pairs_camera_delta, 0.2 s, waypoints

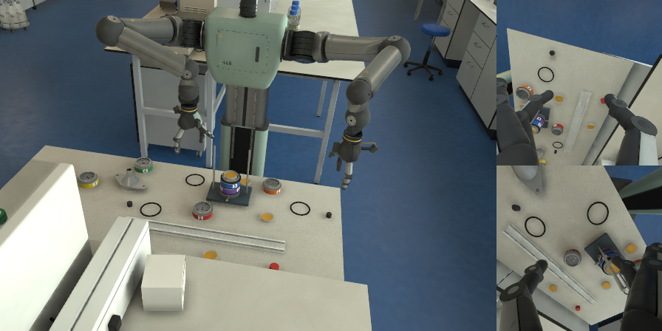R -229 -82 1661, -6 81 58, 69 -38 62, 101, tips 0 -60 145, 23 100 132, 0 58 147, -23 99 133. L 320 35 1457, -8 80 60, 1 60 -80, 80, tips 0 49 145, 23 -102 129, 0 -48 146, -23 -103 129. Base. Camera 1162, 7 -81 -58

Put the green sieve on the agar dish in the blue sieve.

R: position x=-46 y=+19 z=+19 rotation rx=+0.1 ry=-0.4 rz=+0.6 grip=+1 thumb thumb_x=+0 thumb_y=-1 thumb_z=+0 index index_x=+0 index_y=+4 index_z=-4 middle middle_x=+0 middle_y=+0 middle_z=+0 ring ring_x=+0 ring_y=+4 ring_z=-4 | L: position x=+0 y=+0 z=+0 rotation rx=+0.0 ry=+0.1 rz=-0.1 grip=+1 thumb thumb_x=+0 thumb_y=+0 thumb_z=+0 middle middle_x=+0 middle_y=+0 middle_z=+0 ring ring_x=+0 ring_y=+0 ring_z=-1 | base forward=+0 left=+0 turn_left=+0.0
